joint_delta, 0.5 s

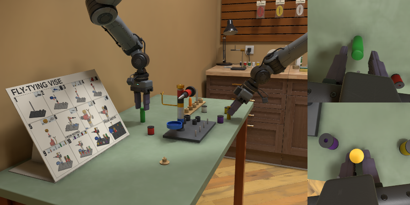R joints -6 42 -44 90 -24 -15 16, 310 -174 38, 29 50 -82, 87 -50 0, 17. L joints 47 32 -84 72 -60 -27 61, 434 212 74, -1 0 -100, -86 -51 1, 40. Torso joints 706. Base. Camera -839 594 424, 92 -32 -24, -33 -94 -3

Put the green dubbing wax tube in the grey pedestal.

R500499500498500501499494 L502489481477523511491501 B500500500
